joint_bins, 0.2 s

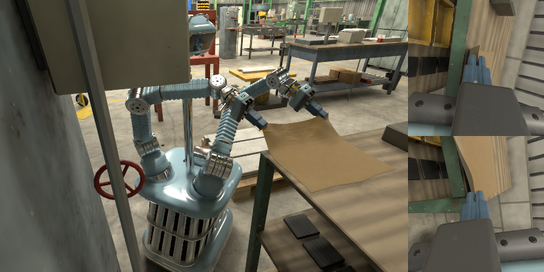R joints -52 40 60 84 -80 49 -17, 127 391 962, 28 87 -40, 31 31 90, 2. L joints 21 -69 -16 107 -58 64 93, -53 571 961, 25 85 -47, 36 37 86, 2. Torso joints 248. Camera 860 537 1311, -78 -39 -48, -45 89 -1

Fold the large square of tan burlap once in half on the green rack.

122 132 135 102 146 146 104 0 130 148 134 96 138 154 111 0 127
